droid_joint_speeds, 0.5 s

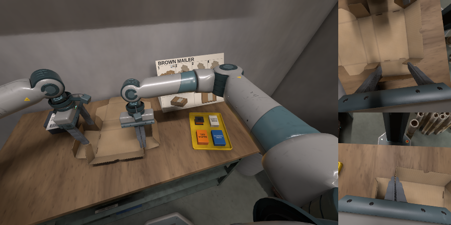R joints 82 15 -92 102 97 -88 90, 473 19 921, -27 1 -96, 7 100 -1, 2. L joints 80 49 -80 114 -96 93 -30, 563 247 970, 4 -2 -100, -100 7 -4, 93. Torso joints 735. Base. Head -14 46. Camera 134 -18 1461, 67 -17 -72, -24 -97 0

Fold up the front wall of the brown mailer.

[-0.14, -0.14, 0.06, -0.74, 0.50, -0.34, -0.55, 1.00, 0.00, 0.00, 0.00, 0.00, 0.00, 0.00, 0.00, 0.27, -0.003, 0.000, 0.000, 0.000, 0.00, 0.00]
